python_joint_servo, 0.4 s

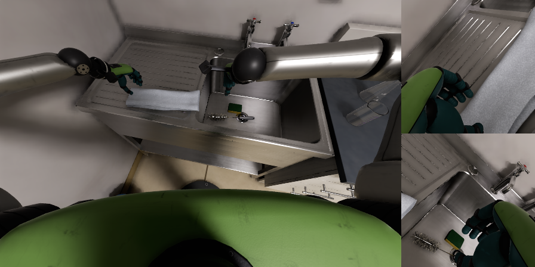R joints 97 41 -102 124 50 -82 94, 504 -112 415, 6 0 -100, 99 -9 6, 30, tips 15 25 124, 21 70 126, 4 70 126, -12 70 122, -27 72 109. L joints 103 65 -118 104 82 -34 14, 566 285 366, 5 -2 -100, -86 50 -5, 42, tips 15 -18 124, 21 -75 125, 4 -76 125, -12 -75 122, -27 -78 109. Camera 112 -1 813, 44 -1 -90, -2 -100 0
right.servo_j([1.700, 0.711, -1.780, 2.168, 0.866, -1.424, 1.647])
right.gripper.move(0.030)
right.move_thumb(0.015, 0.025, 0.124)
right.move_index(0.021, 0.070, 0.126)
right.move_middle(0.004, 0.070, 0.126)
right.move_ring(-0.012, 0.070, 0.122)
right.move_little(-0.027, 0.072, 0.109)
left.servo_j([1.792, 1.127, -2.053, 1.820, 1.426, -0.591, 0.245])
left.gripper.move(0.042)
left.move_thumb(0.015, -0.018, 0.124)
left.move_index(0.021, -0.075, 0.125)
left.move_middle(0.004, -0.076, 0.125)
left.move_ring(-0.012, -0.075, 0.122)
left.move_little(-0.027, -0.078, 0.109)

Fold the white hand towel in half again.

right.servo_j([1.788, 1.086, -1.782, 2.273, 0.986, -1.232, 1.270])
right.move_index(0.021, 0.069, 0.126)
right.move_middle(0.004, 0.070, 0.125)
left.servo_j([1.757, 1.054, -1.988, 1.761, 1.757, -0.628, -0.230])
left.move_thumb(0.015, -0.019, 0.124)
